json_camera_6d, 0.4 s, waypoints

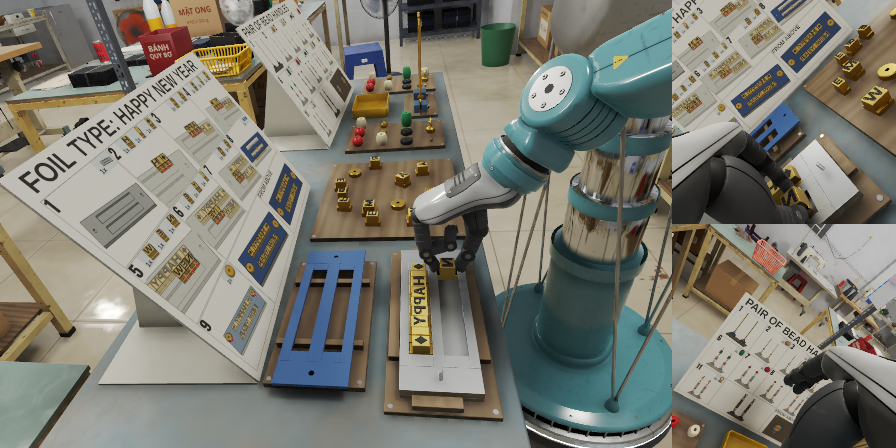R 85 -501 813, 13 82 56, -92 -12 38, 96, tips 15 -12 123, 21 106 124, 4 106 125. L 135 47 513, 12 82 56, 98 -3 -18, 6, tips 15 -31 124, 16 -60 125, 7 -44 65. Base. Camera 379, -13 -82 -56
{"right": {"position": [0.085, -0.501, 0.813], "rotation": [-0.380, 0.565, -0.733, -0.916, -0.121, 0.383], "gripper": 0.096, "thumb": [0.015, -0.012, 0.123], "index": [0.021, 0.106, 0.124], "middle": [0.004, 0.106, 0.125]}, "left": {"position": [0.135, 0.047, 0.513], "rotation": [0.130, -0.577, 0.806, 0.984, -0.027, -0.178], "gripper": 0.006, "thumb": [0.015, -0.031, 0.124], "index": [0.016, -0.060, 0.125], "middle": [0.007, -0.044, 0.065]}, "base": [0.000, 0.000, 0.000]}

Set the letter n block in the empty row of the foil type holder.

{"right": {"position": [0.085, -0.501, 0.813], "rotation": [-0.380, 0.565, -0.733, -0.916, -0.121, 0.383], "gripper": 0.096, "thumb": [0.015, -0.012, 0.123], "index": [0.021, 0.106, 0.124], "middle": [0.004, 0.106, 0.125]}, "left": {"position": [0.137, 0.048, 0.515], "rotation": [0.130, -0.577, 0.806, 0.984, -0.027, -0.178], "gripper": 0.000, "thumb": [0.016, -0.038, 0.123], "index": [0.017, -0.053, 0.123], "middle": [0.007, -0.044, 0.065]}, "base": [0.000, 0.000, 0.000]}
